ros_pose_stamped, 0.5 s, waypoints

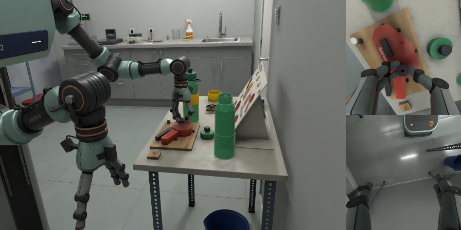R 544 -237 163, 0 0 -100, 0 100 0, 126, tips 0 -75 146, 12 74 147, -12 74 147. L 476 433 77, 0 0 -100, 96 -28 0, 16, tips 0 18 144, 12 -15 146, -12 -16 146. Base. Camera 884 -638 536, -36 86 -36, 93 37 -5
right_pose: {position: {x: 0.5444, y: -0.2369, z: 0.1634}, orientation: {x: 0.000, y: -1.000, z: 0.001, w: 0.001}}
right_gripper: {position: 0.1261}
right_thumb: {thumb_x: 0.0000, thumb_y: -0.0749, thumb_z: 0.1456}
right_index: {index_x: 0.0115, index_y: 0.0736, index_z: 0.1467}
right_middle: {middle_x: -0.0115, middle_y: 0.0736, middle_z: 0.1467}
left_pose: {position: {x: 0.4762, y: 0.4334, z: 0.0772}, orientation: {x: 0.800, y: 0.600, z: -0.002, w: 0.001}}
left_gripper: {position: 0.0161}
left_thumb: {thumb_x: 0.0000, thumb_y: 0.0177, thumb_z: 0.1445}
left_index: {index_x: 0.0115, index_y: -0.0153, index_z: 0.1463}
left_middle: {middle_x: -0.0115, middle_y: -0.0157, middle_z: 0.1464}
base: {forward: 0.0000, left: 0.0000, turn_left: 0.000}

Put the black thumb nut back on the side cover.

right_pose: {position: {x: 0.5443, y: -0.2376, z: 0.1633}, orientation: {x: 0.000, y: -1.000, z: 0.001, w: 0.001}}
left_pose: {position: {x: 0.4758, y: 0.4331, z: 0.0738}, orientation: {x: 0.797, y: 0.603, z: 0.000, w: 0.001}}
left_gripper: {position: 0.0022}
left_thumb: {thumb_x: 0.0000, thumb_y: 0.0006, thumb_z: 0.1366}
left_index: {index_x: 0.0115, index_y: -0.0005, index_z: 0.1404}
left_middle: {middle_x: -0.0115, middle_y: 0.0002, middle_z: 0.1404}
base: {forward: 0.0000, left: 0.0000, turn_left: -0.001}
